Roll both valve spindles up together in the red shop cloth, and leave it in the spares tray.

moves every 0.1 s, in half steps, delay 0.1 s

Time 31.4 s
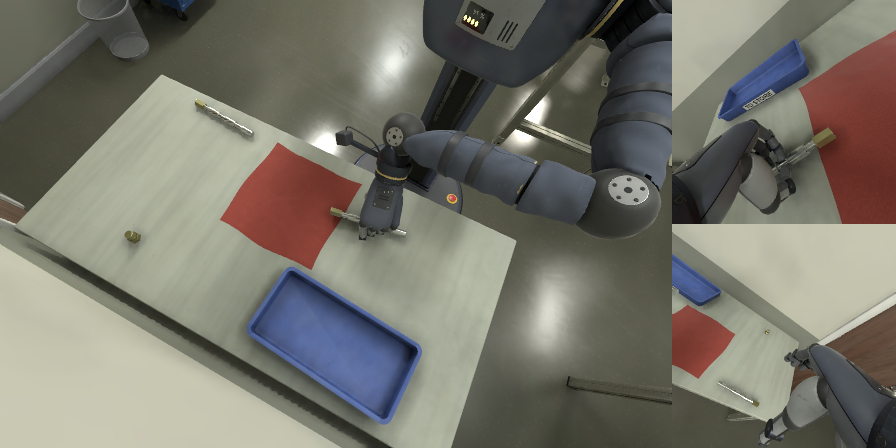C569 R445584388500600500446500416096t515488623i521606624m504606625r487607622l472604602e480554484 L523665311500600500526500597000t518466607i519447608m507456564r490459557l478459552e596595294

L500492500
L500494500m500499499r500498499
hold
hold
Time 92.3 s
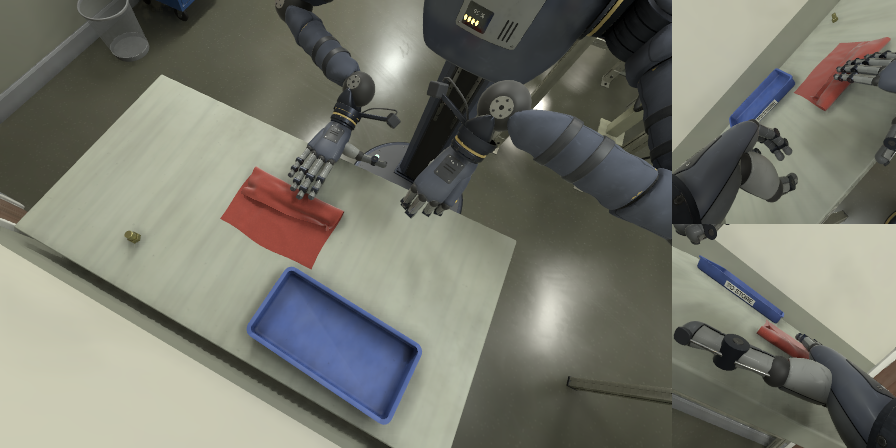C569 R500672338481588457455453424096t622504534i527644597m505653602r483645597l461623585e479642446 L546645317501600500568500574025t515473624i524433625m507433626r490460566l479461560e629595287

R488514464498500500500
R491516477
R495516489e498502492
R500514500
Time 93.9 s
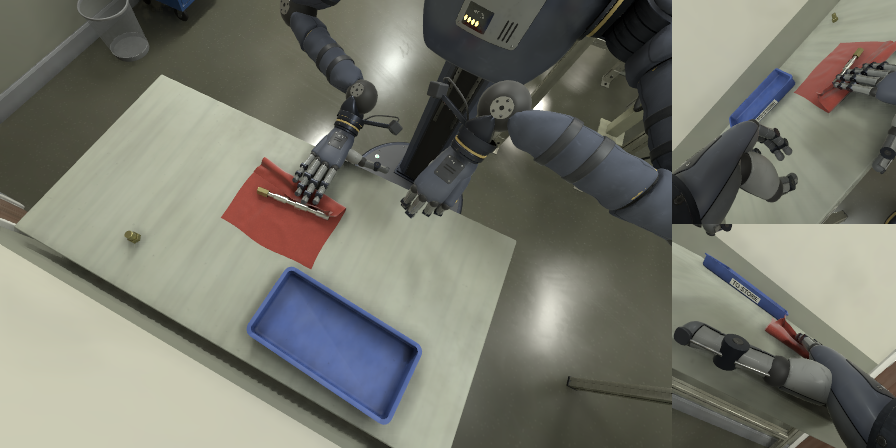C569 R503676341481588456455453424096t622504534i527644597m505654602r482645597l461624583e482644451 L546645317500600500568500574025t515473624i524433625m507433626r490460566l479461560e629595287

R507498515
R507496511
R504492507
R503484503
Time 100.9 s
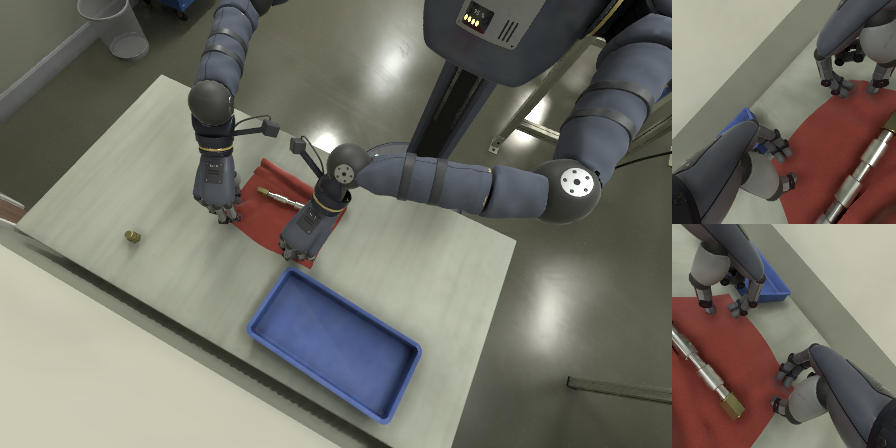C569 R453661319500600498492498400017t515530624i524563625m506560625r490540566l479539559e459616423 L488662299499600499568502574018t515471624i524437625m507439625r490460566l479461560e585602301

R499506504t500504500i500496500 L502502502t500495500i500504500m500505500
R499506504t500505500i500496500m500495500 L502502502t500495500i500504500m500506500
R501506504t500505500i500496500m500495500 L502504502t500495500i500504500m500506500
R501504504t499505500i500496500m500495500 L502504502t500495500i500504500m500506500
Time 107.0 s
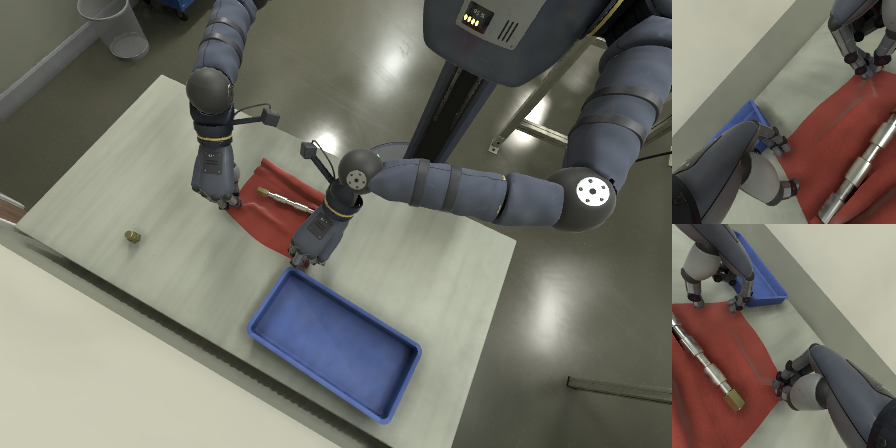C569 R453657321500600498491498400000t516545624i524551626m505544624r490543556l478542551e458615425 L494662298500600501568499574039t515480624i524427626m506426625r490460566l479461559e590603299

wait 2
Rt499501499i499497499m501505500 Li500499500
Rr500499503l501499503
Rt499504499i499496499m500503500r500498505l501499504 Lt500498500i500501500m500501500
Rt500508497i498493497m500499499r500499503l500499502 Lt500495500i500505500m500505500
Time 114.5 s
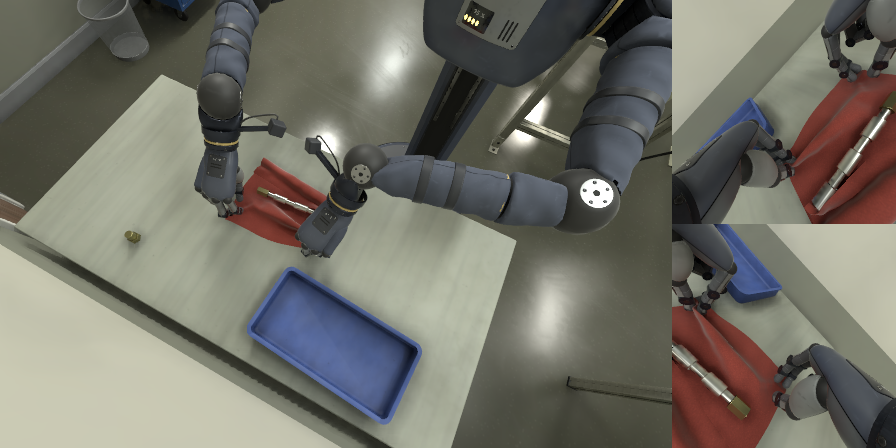C569 R454660321501600500478500402025t515527624i525568626m507567625r490541562l479539557e459616424 L496661300500600501568499574000t515461626i524450626m506449626r490457556l478458551e591603298

R502510500r500500502
R502508498
R500506498t500499500r500500502
R500506500r500500502
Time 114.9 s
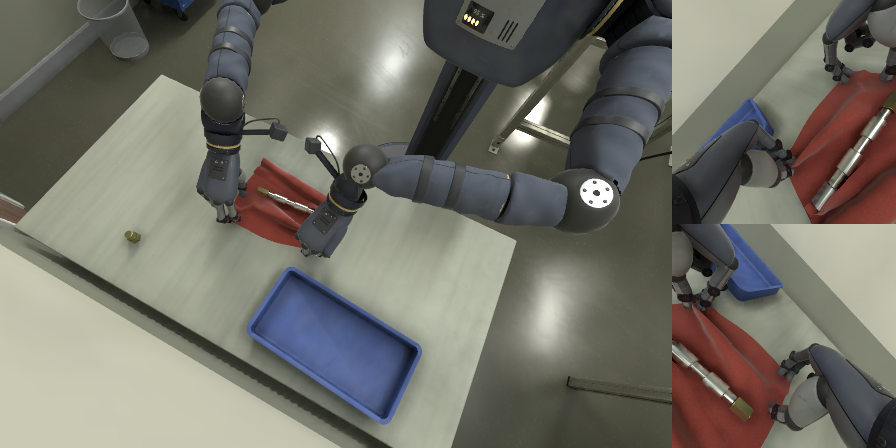C569 R454661320501600500478500403039t515519624i524573626m506574625r490541564l479539559e459617424 L496661300500600501568499574000t515461626i524450626m506449626r490457556l478458551e591603298

hold
Ri500501499r500499501
L500506498
hold
Rt500504500i500497500m500496500
hold
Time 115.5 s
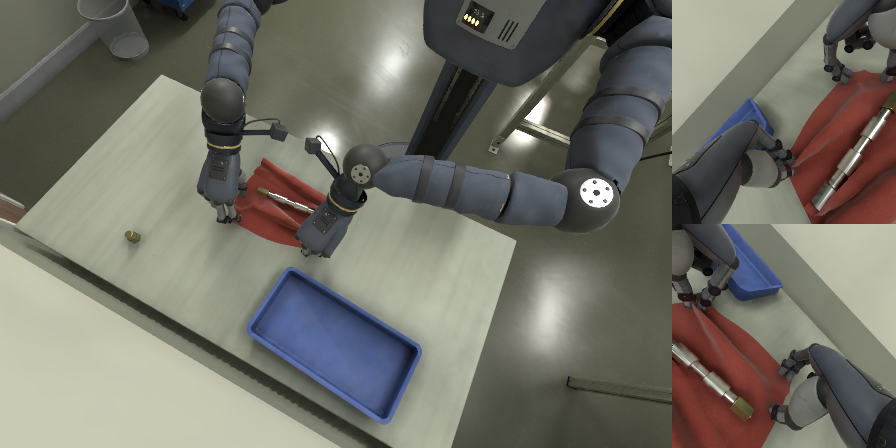C569 R454662321501600500478500403039t515520624i524574625m506574625r490540566l479539559e459617424 L496661300500600501568499573000t515461626i524450626m506449626r490457556l478458551e591603298

Rt500504500i500496500m500496500
Rt500504500i500496500m500496500
Rt500504500m500496500
R500504500t500504500i500497500m500496500
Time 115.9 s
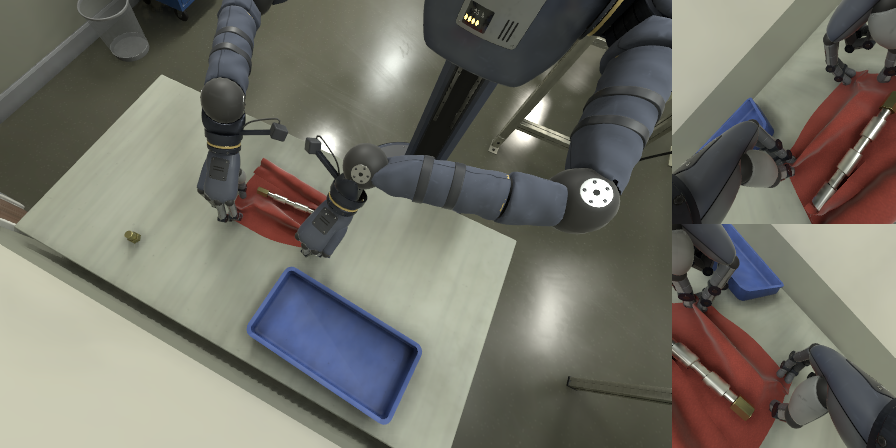C569 R454661321501600500478500403030t515524624i524569625m506568625r490540566l479539559e459617424 L496661300500600501568499573000t515461626i524450626m506449626r490457556l478458551e591603298

R500504502t500504500i500497500m500496500
R499504504t500505500i500497500m500496500
R499504504t500505500i500496500m500496500
R501504504t500505500m500496500
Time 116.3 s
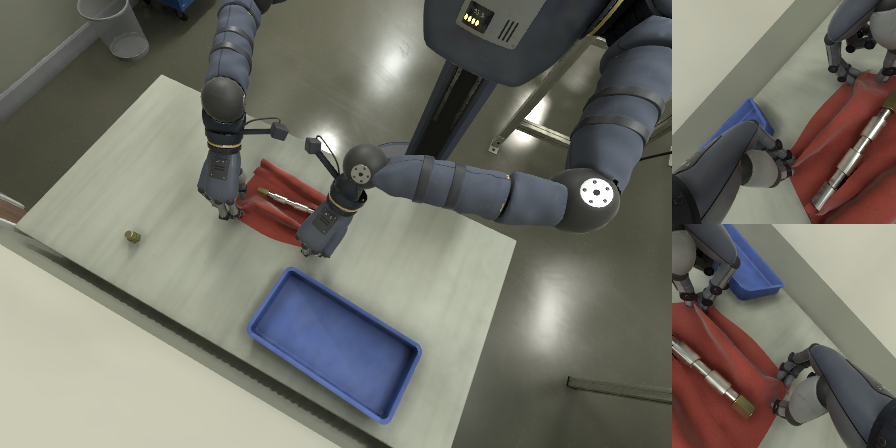C569 R454661321501600500478500403021t515528624i524565625m506563625r490540566l479539559e459617425 L496661300500600501568499573000t515461626i524450626m506449626r490457556l478458551e591603298

R501504504t500505500i500496500m500496500
R499504504t500505500i500496500m500496500
R499504504t500505500m500496500
R499504504t500505499i500496500m500496500
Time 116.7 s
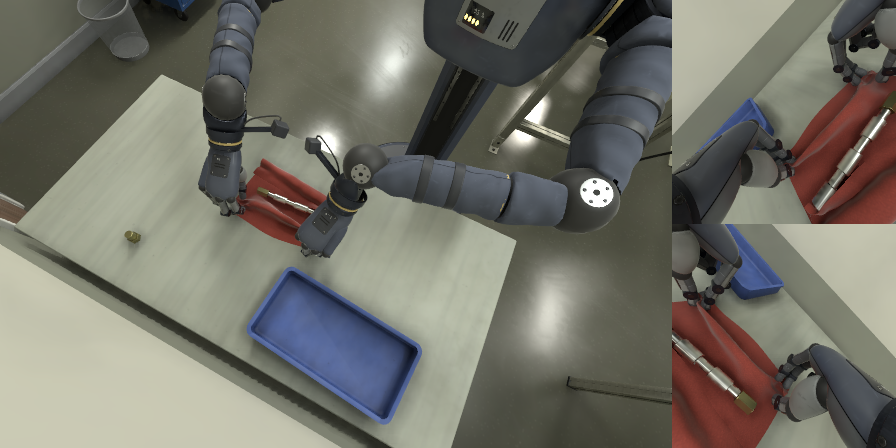C569 R455661323501600500478500403012t515533625i524560625m506558625r490540566l479539559e459617426 L496661300500600501568499573000t515461626i524450626m506449626r490457556l478458551e591603298

R499504504t500506499i500496500m500496500
Rt500505500i500496500m500496500
Ri500496500m500496500
Rt500504500i500496500m500496500
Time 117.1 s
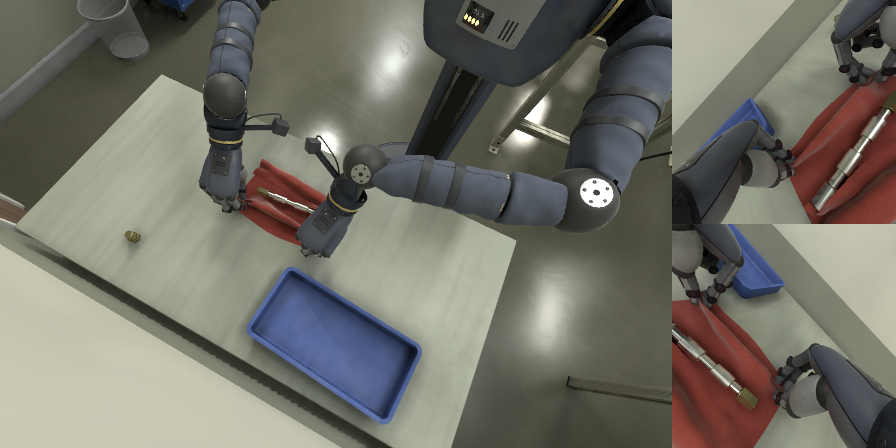C569 R455661323501600500478500402002t515538625i524556625m506553625r490540566l479539559e459617427 L496661300500600501568499573000t515461626i524450626m506449626r490457556l478458551e591603298

Rt500506500i500495500m500495500
Rt500507500i500495500m500495500
Rt500502499i499494499m500495499
Rt500505498i499496499m500498499
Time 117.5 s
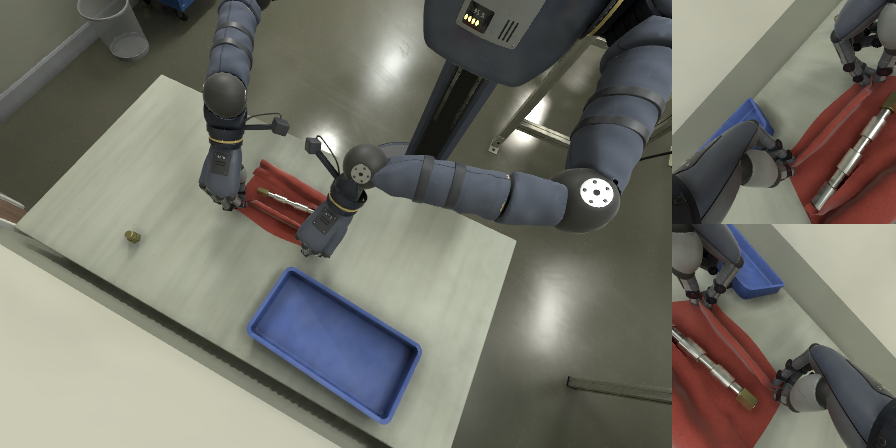C569 R455661323501600500478500402000t515538626i525553626m506551627r490540566l479539559e459616427 L496661300500600501568499574000t515461626i524450626m506449626r490457556l478458551e591603298

Rt500511496i498496498m500495497r500500499
Rt501516496i498495498m500494497r500500497l500500498
R500500502500500502500t501518494i498494497m499493496l501500497 L502500500
R501494504498500502500r500500497 L503492503498500500500
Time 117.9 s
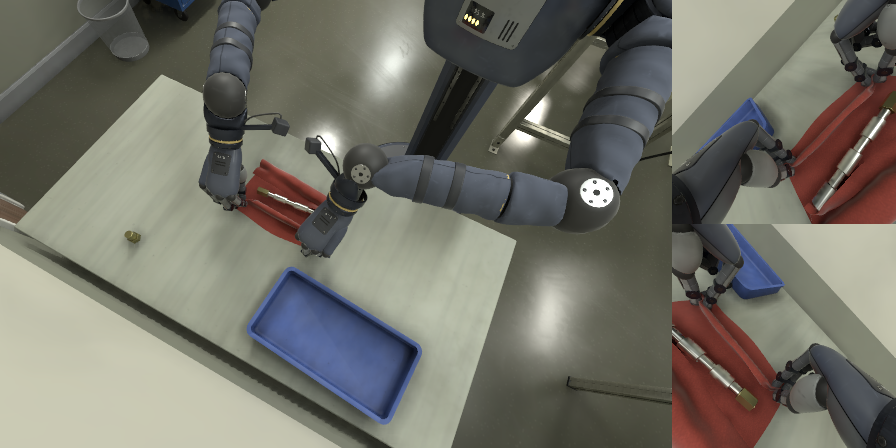C569 R455661323500600500478500402000t516538626i524551626m507551626r490540564l479539558e459616427 L496661300500600501568499573000t515461626i524450626m506449626r490457556l478458551e591603298

R503486505r500500497l501501497 L503484505496500501500
R506480507496500501500i498493498r500500497e495488513 L506480509497500503500
R507480511495500503500r500500497l500500498e493486516 L508480510497500503500
R507482513r500500497l500500498 L509482512496500501500
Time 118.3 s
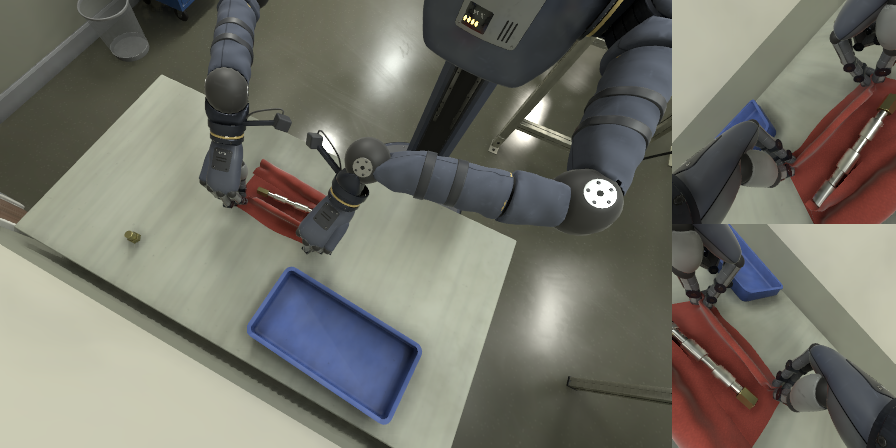C569 R455658325499600498478498403000t516539625i524552626m506551626r490540560l479540555e458614430 L496658302499600499568502573000t515461626i524450626m506449626r490457556l478458551e592601297

R507484515496500501500l500500498 L507482515496500501500
R508486517494500501500r500501498l500501498 L508484517497500503500
R511486520495500503500 L510484518495500503500
R511486522497500503500r500501499l500501499 L513484522495500503500
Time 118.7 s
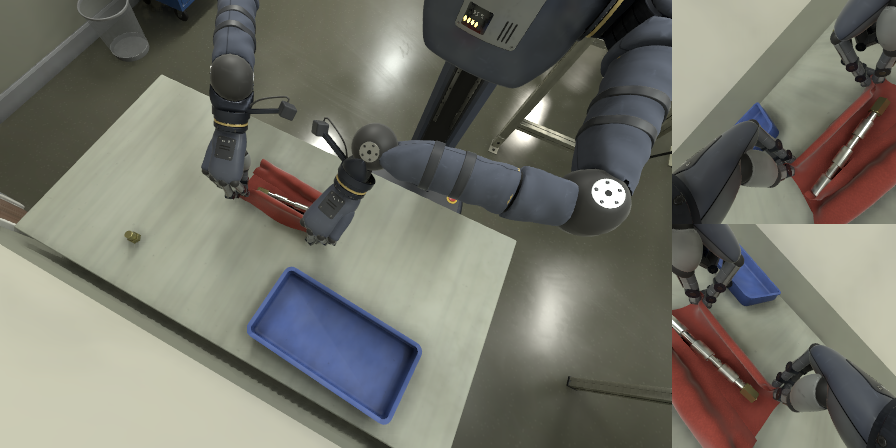C569 R457655328497600494478494403000t516539625i524551626m506551626r490541558l479540552e457613435 L498655305498600495568505573000t515461626i524450626m506449626r490457556l478458551e593600296

R513490522497500503500r499501499l500501499 L515488523496500501500
R513494522497500503500 L513494524496500501500
R513498524496500501500r500501499 L513498524497500503500
R513500524496500501500r500501499 L515500523497500503500
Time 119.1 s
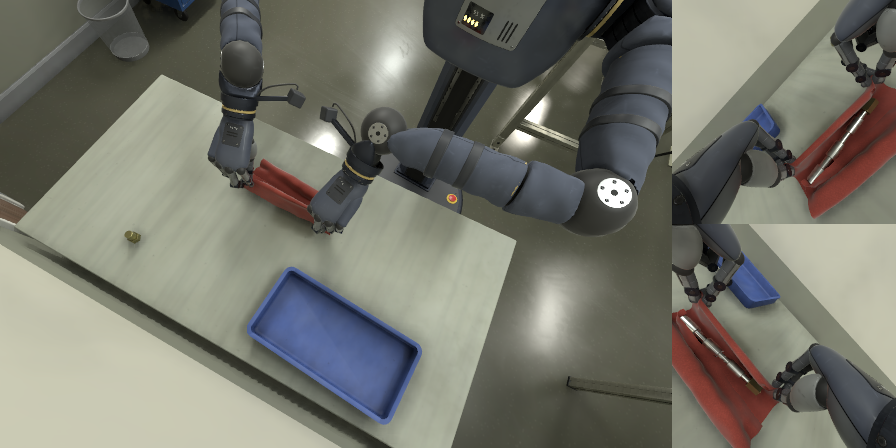C569 R460653333495599491478490403000t516539625i524551626m506551626r490542557l478542551e457611441 L501652310496600492568509573000t515461626i524450626m506449626r490457556l478458551e593599296

R513500524497500503500 L515502523496500501500
R513500524r500501499 L514502526496500501500
R511500524498500500500 L514502526
R511502524496500501500 L513502524498500500500
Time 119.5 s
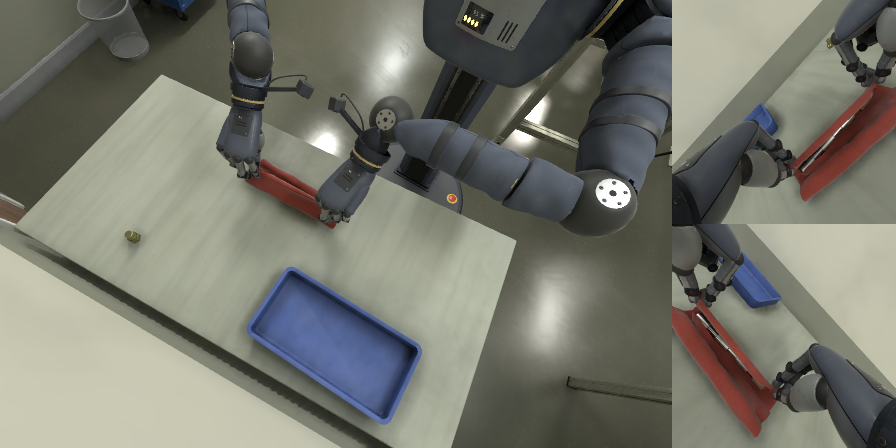C569 R463653338494599489478488403000t516539625i524551626m506551626r490543556l478542551e458609447 L504652315494599489567512573000t515461626i524450626m506449626r490457556l478458551e593600296

R511502524 L513500524496500501500
R513502522498498502500 L513500524
R513502522 L513502522498500500500e502512502
R511502522498500500500 L513504522
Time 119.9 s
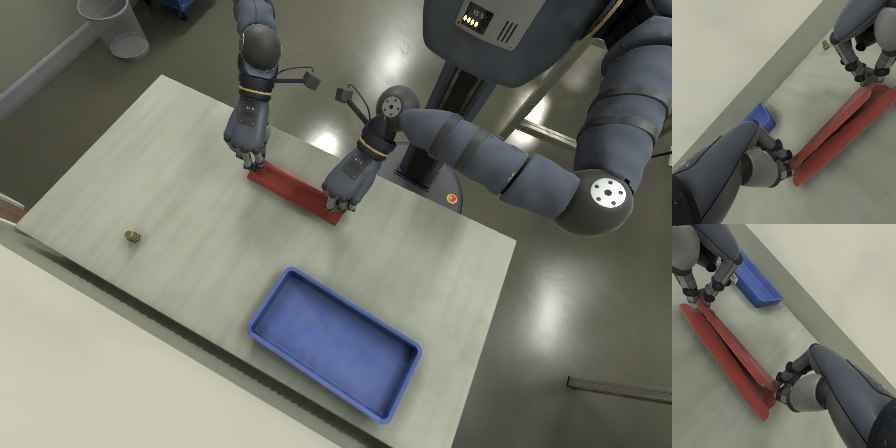C569 R465653343493599487479485403000t516539625i524551626m506551626r490543556l478542551e458606452 L507653320494599487567514573000t515461626i524450626m506449626r490457556l478458551e593601297

R511500522 L513504520498500502500
R511502522498500500500 L513504520
R510502518 L510504518
R510504516 L510504516
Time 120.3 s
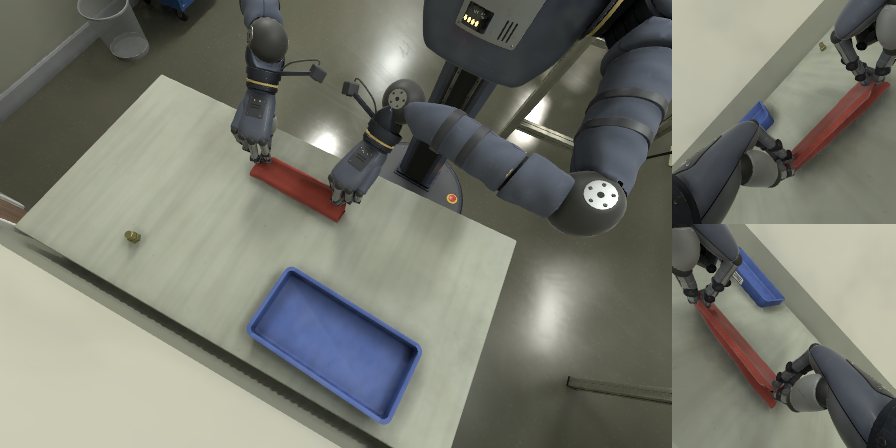C569 R468654347492599485479484404000t516539625i524551626m506551626r490543556l478542551e459603457 L509654324492599486567515573000t515461626i524450626m506449626r490457556l478458551e592603297

R507502511 L507502511
hold
hold
L502500500498500500500
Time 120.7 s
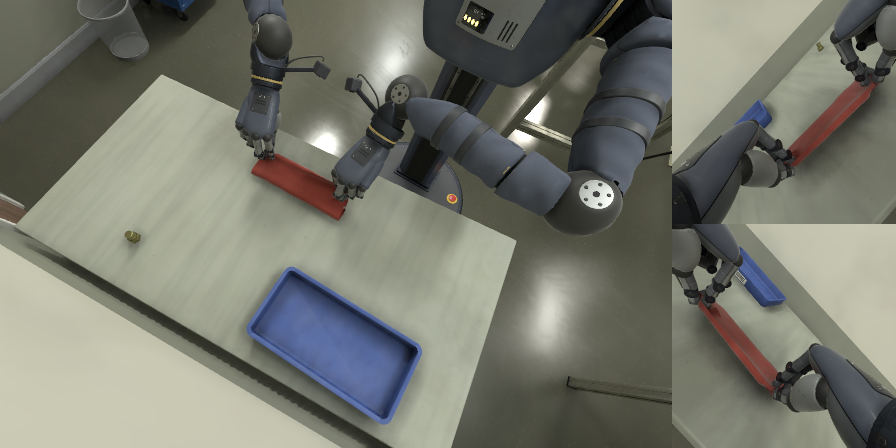C569 R469654349492599485479484404000t516539625i524551626m506551626r490543556l478542551e459602458 L510654326492599486567515573000t515461626i524450626m506449626r490457556l478458551e592603298

hold
hold
L500500500
hold
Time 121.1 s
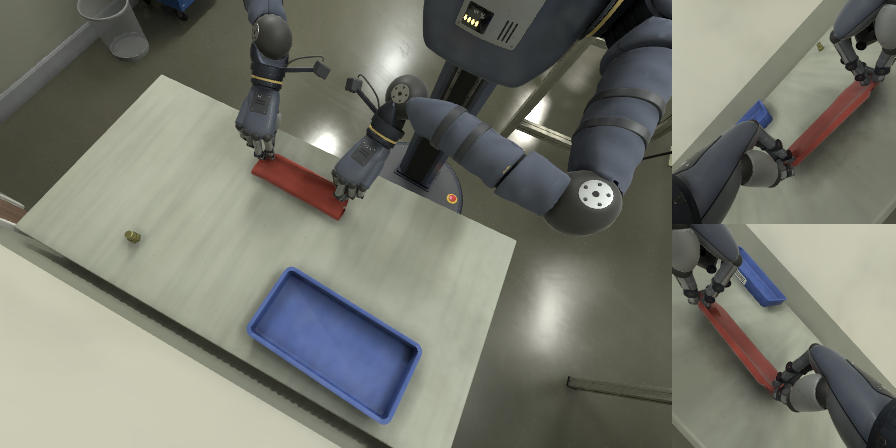C569 R469654349492599485479484404000t516539625i524551626m506551626r490543556l478542551e459602458 L510654326492599485567516573000t515461626i524450626m506449626r490457556l478458551e592603298

hold
hold
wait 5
R500500502 L502500502
R501504506 L505502505
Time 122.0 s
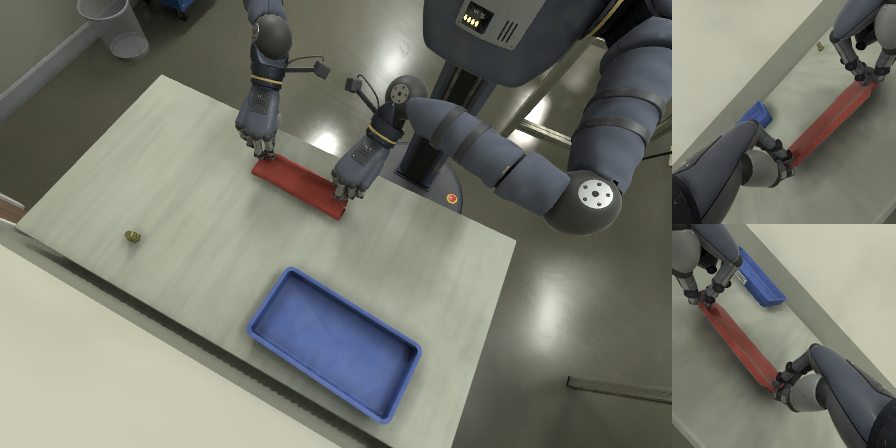C569 R469654349492599485479484404000t516539625i524551626m506551626r490543556l478542551e459602458 L510654326492599485567516573000t515461626i524450626m506449626r490457556l478458551e592603298

R505506511 L508504510
R507506515 L509506514
R508506517 L510508516
R510506518 L510508518
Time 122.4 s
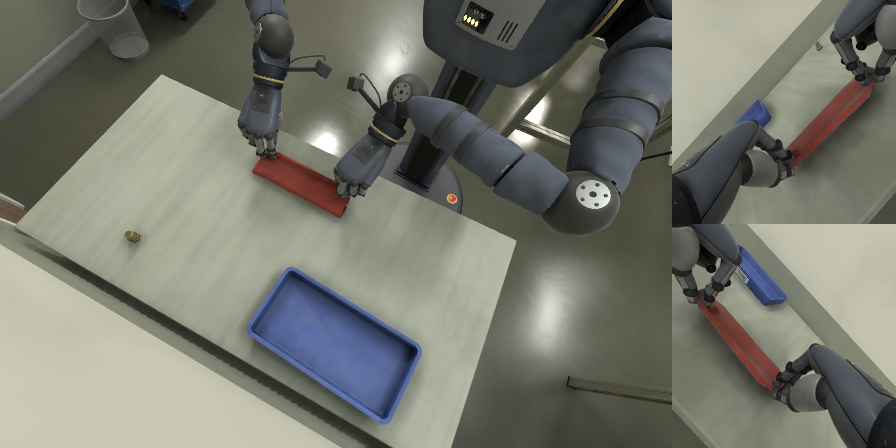C569 R470655351492599485479484404000t516539625i524551626m506551626r490543556l478542551e460601460 L512655328492599485567516572000t515461626i524450626m506449626r490457556l478458551e591604298

R511506520 L511506520
R511506520 L511506520
R513506520 L511506520
R510504518 L510504518
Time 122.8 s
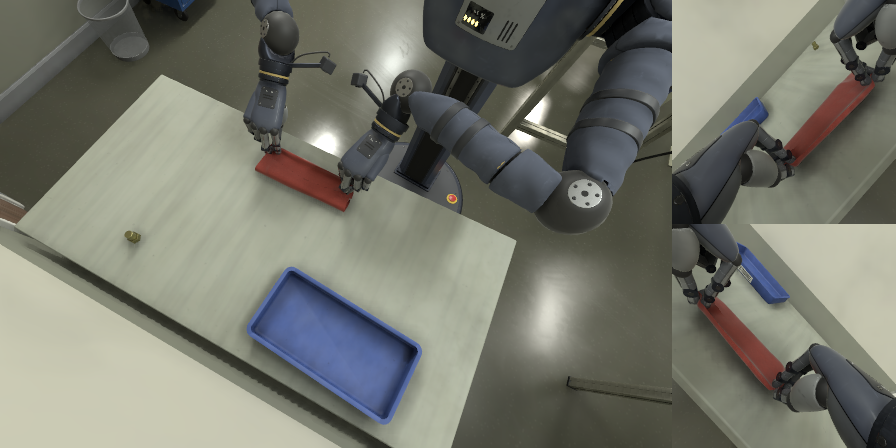C569 R472657356492599485479484404000t516540625i524551626m506551626r490543556l478542551e460598463 L514657333492599485567516573000t515461626i524450626m506449626r490457556l478458551e590606299

R510504518 L510502516e492492502
R510502516 L510502516e490484500
R509502512 L509500514e488484503
R506502509 L506500509
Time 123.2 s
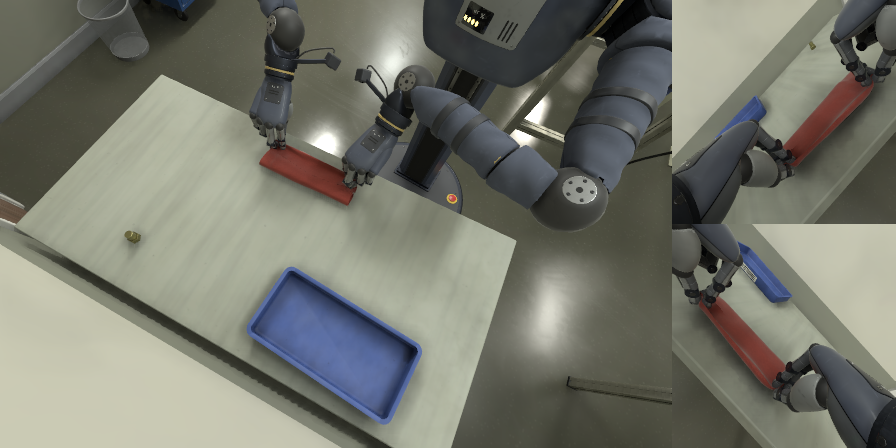C569 R474657359492599485479484404000t516540625i524551626m506551626r490543556l478542551e461595465 L516657336492599485567516573000t515461626i524450626m506449626r490457556l478458551e588603300

L503500503
hold
hold
R500504498502500500500 L500504500502500498500
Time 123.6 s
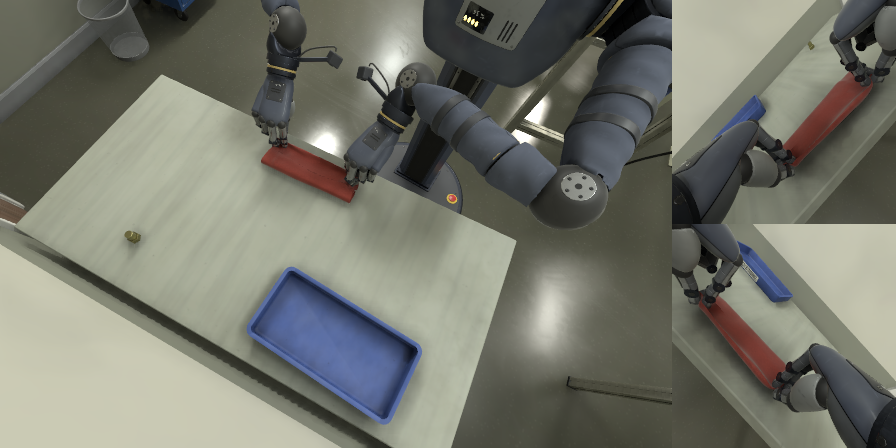C569 R475658360492599485479484404000t516540625i524551626m506551626r490543556l478542551e461595466 L516657337492599485567516573000t515461626i524450626m506449626r490457556l478458551e588603300

R500508498504500499500 L500508498503500497500
R498510500504500499500 L500510498505500497500
R498510500503500497500 L500510498
L500506498502500500500
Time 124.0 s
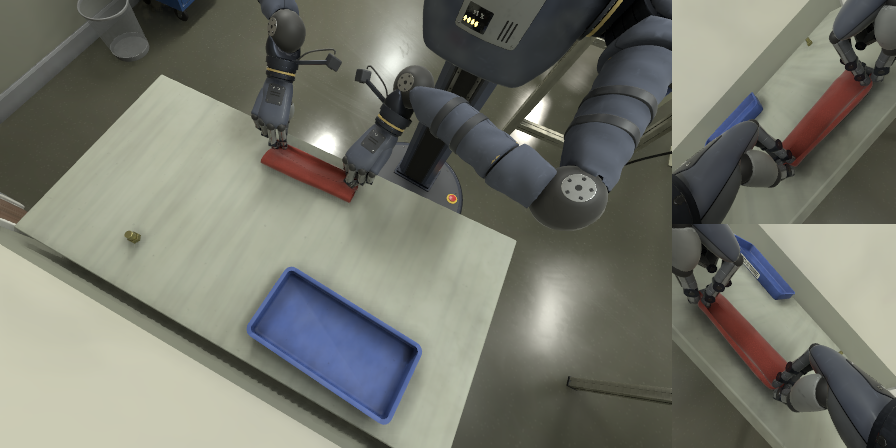C569 R475660360494599488479487403000t516540625i524551626m506551626r490543556l478542551e461597465 L516659337494599488567513573000t515461626i524450626m506449626r490457556l478458551e588604300

hold
hold
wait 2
R500498502t500513496i499495498m500495497r500500501 L502498502t501487495i498506498m500505497
R501494504t500503498i500504500m500504499r500499504l501498502 L503494503t501497498i500496500m500496499r500501502l500500502
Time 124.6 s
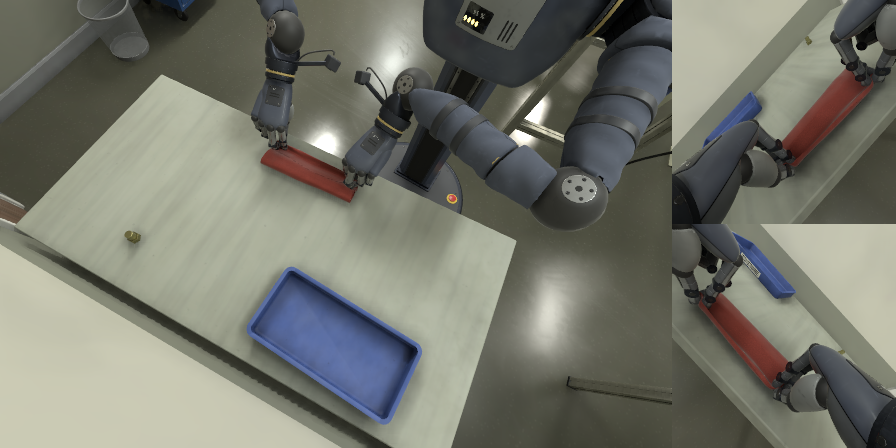C569 R475660360494599488478487403000t516540625i524551626m506551626r490543556l478542551e461597465 L516660337494599489567512573000t515461626i524450626m506449626r490457556l478458551e589604300

R501490504t499491499i500512500m500514499r500498508l501498505 L503488503t500509498i501486500m500486499r500502507l501503505
R501486504t499486499i500515500m500516499r500498505l501498507 L503484503t500513499i501483501m500484500r500502505l500502505
R501480506t499485500i500513499m500513500r500500502l500499506 L505476503t500514500i500485499m500487501l500501503
R501472506t500492500i500507500m500505501r500500502 L505470503t500507500i499492499m500495500r500500502l500500502
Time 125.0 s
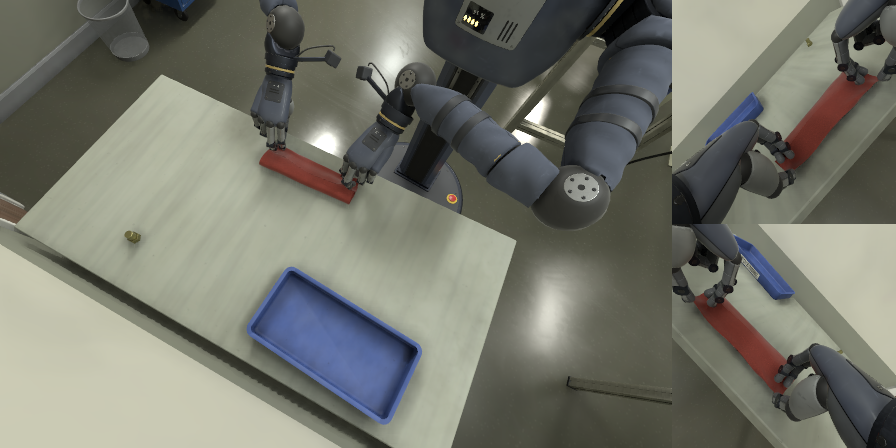C569 R475657361494599488478487403023t515528624i524566626m506567625r490541562l479539558e461594466 L517656338494599489567513573023t515472624i525434626m506433625r490460562l478461556e588602299

R501468504i500502500 L509468502i499498499
R504470501500502500500 L514466499r500500502l500500502e502466491
R514474489494506499500r500500502 L536466488504500499500r500500502e525450476
R523482476490512500500 L562468474508500498500r500500502l501500502
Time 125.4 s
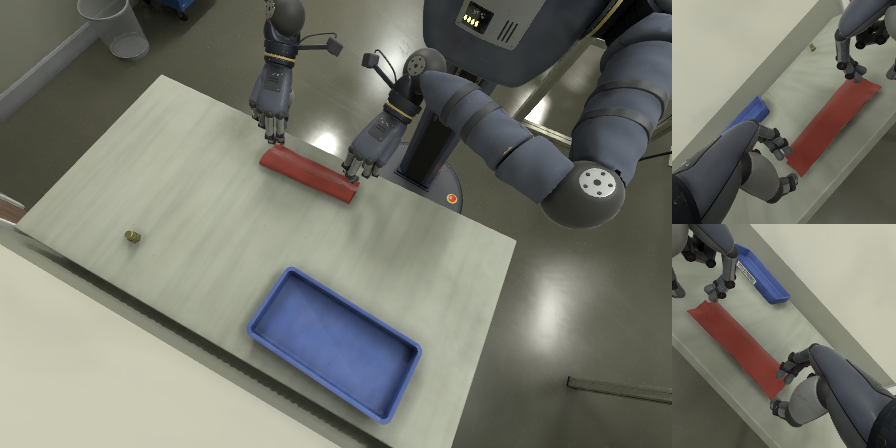C569 R476650361494599486476485404028t515525624i524568626m506568626r490541564l479539559e461592466 L521649337494599490567512573027t515474624i524432625m506432625r490460564l478461558e591595297

R536490461484518502500t500501500 L584474461510500498500r500500502
R548494446480524502500 L595480456509500496500
R549498442482522502500 L587484460509500496500
R545500443484520503500e509602420 L572488466509500494500
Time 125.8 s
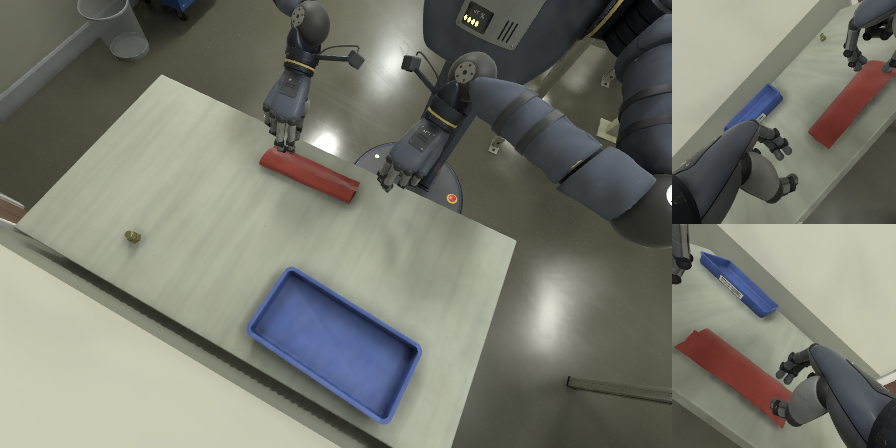C569 R485649350490596475462473411027t515526624i524568626m506568626r490541566l479539559e460610456 L540644329496600496567505574027t515474624i524432625m506432625r490460566l479461560e612590288

R539502446489518507500 L561492472507500492500
R536504451491514506500 L554496476505500493500
R524504470 L533498484
R508502490498502502500 L511500495
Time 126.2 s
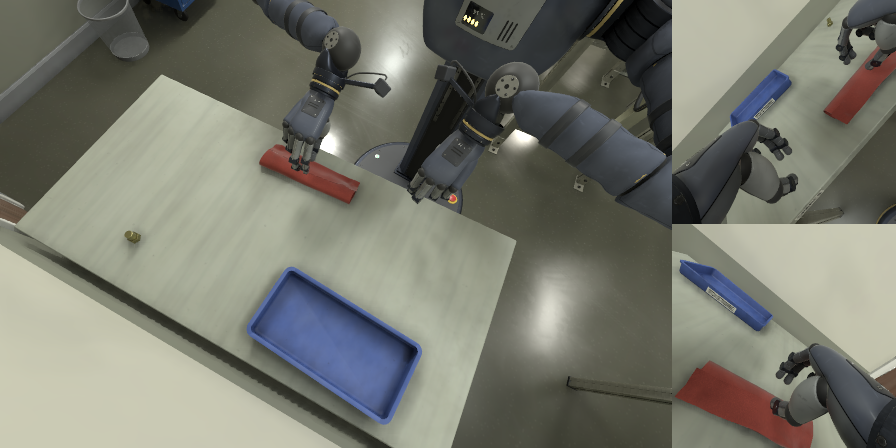C569 R492649340484594470455466418027t515526624i524568626m506568626r490541566l479539559e464626440 L551643324500600500568500574027t515474624i524432625m506432625r490460566l479461560e627588286

hold
hold
hold
hold
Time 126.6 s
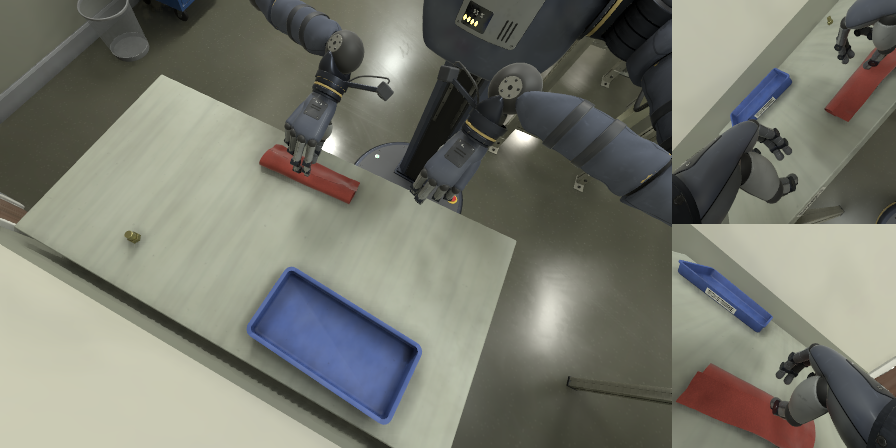C569 R492649340483594470455465418027t515526624i524568626m506568626r490541566l479539559e464626440 L551643324500600500568500574027t515474624i524432625m506432625r490460566l479461560e627588286

hold
L502500500
hold
hold
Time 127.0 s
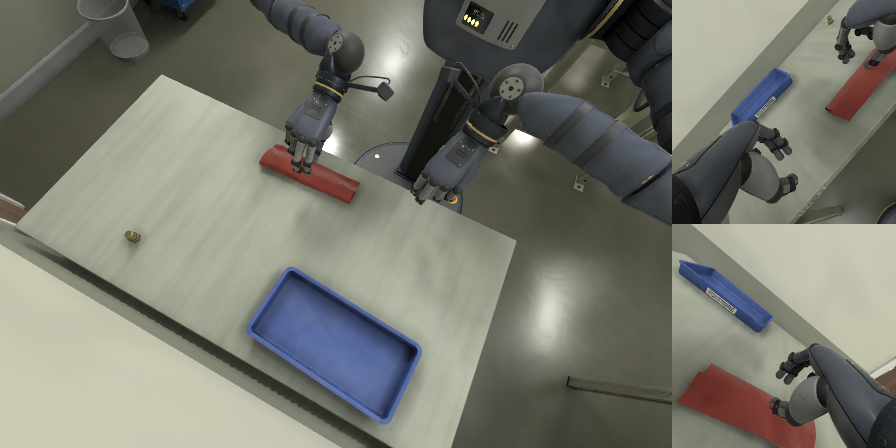C569 R492649340483594470455465418027t515526624i524568626m506568626r490541566l479539559e464626440 L551643324500600500568500574027t515474624i524432625m506432625r490460566l479461560e627588286

hold
Ri500501500
Rt515505500i500510501m500505501r500499501
Rt539523493i502535498m500528504r500497515l500499504
Rt549542477i503559484m500559496r496523547l497508529
Rt535556462i502556475m498571479r492575548l487543544
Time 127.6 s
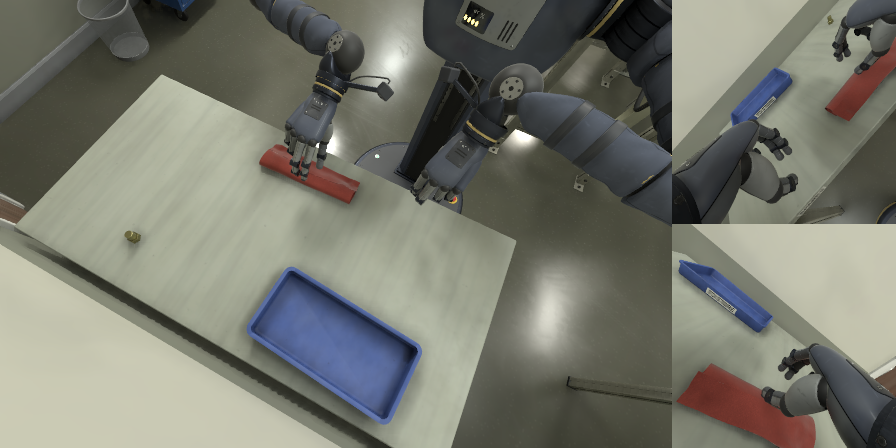C569 R492649340483594470455466418040t554547617i526605623m506599630r490540588l480538569e464626440 L551643324500600500568500574027t515474624i524432625m506432625r490460566l479461560e627588286

Rt502557456i500535478m498548478r492604511l478576524
Rt492536470r496578483l483572495
Rt487518486i500508492m499510490
Rt492506497m500507493r500508492l501513489
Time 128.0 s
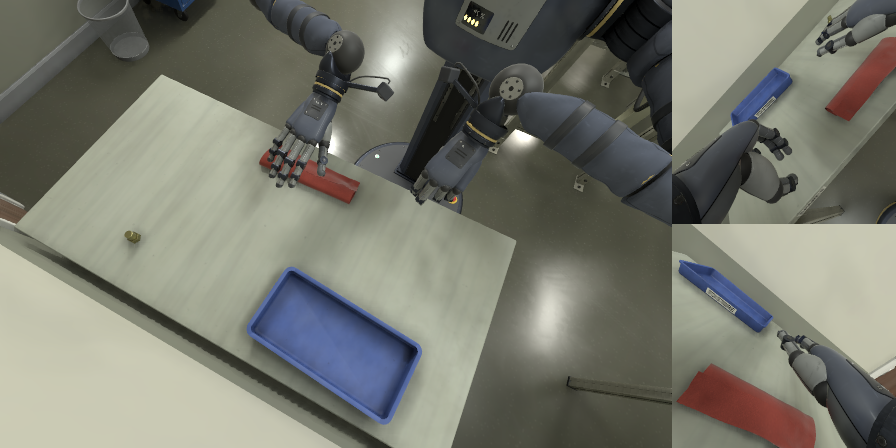C569 R492649340483594470455465418028t561602574i526641600m504649607r482642600l458618590e464626440 L551643324500600500568500574027t515474624i524432625m506432625r490460566l479461560e627588286

Rt513490504l503502499
Rt516492499l501502498
Rt516492498
Rt515492495
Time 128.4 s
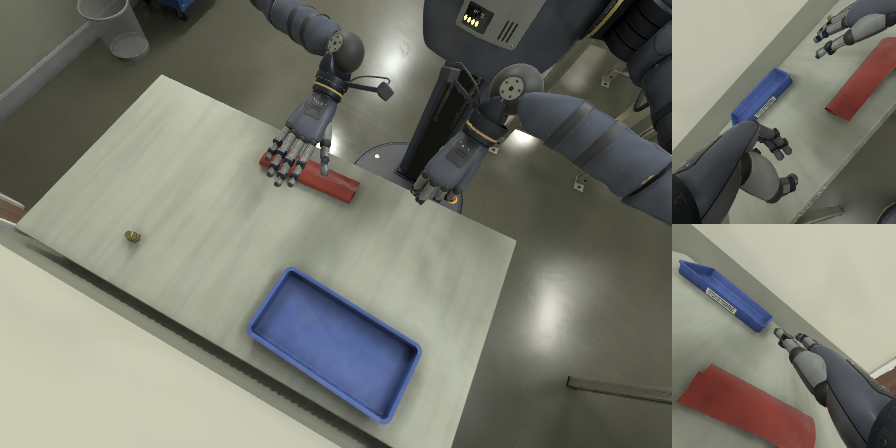C569 R492649340483594470455465418038t573595574i527643597m504653602r482645598l460622586e464626440 L551643324500600500568500574027t515474624i524432625m506432625r490460566l479461560e627588286

Rt514491496l500501499
Rt513491497
Rt513489496
Rt512489496
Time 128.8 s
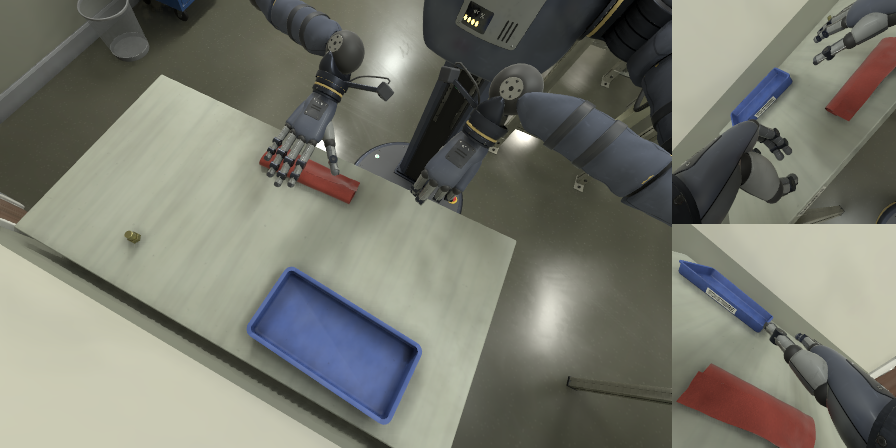C569 R492649340483594470455465418049t590584569i527644597m504653602r482645598l460623585e464626440 L551643324500600500568500574027t515474624i524432625m506432625r490460566l479461560e627588286

Rt511489496
Rt511487496
Rt510487495
Rt510487495
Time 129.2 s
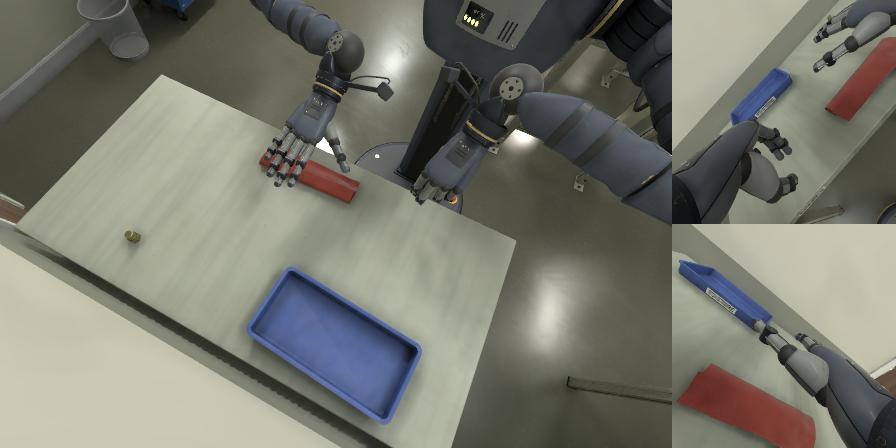C569 R492649340483594470455465418065t604569564i527644597m504653602r482645598l460623585e464626440 L551643324500600500568500574027t515474624i524432625m506432625r490460566l479461560e627588286

Rt509486494
Rt508487495
Rt503481507i500495505m500498502r500499501
Rt488466533i499489512m501487511r501479515l501492507
